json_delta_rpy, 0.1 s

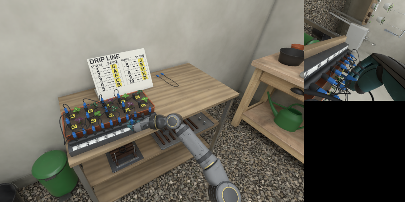R 680 85 979, 90 23 -38, -25 97 0, 8, tips 13 28 104, 17 48 105, 4 48 105. Base. Camera 153 214 1544, 71 -31 -63, -40 -92 0

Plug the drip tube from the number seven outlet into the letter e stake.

{"arm": {"position": {"x": 0.7, "y": -0.1, "z": 2.4}, "grip": 0.00, "thumb": {"thumb_x": 0.0, "thumb_y": 1.1, "thumb_z": -0.3}}}
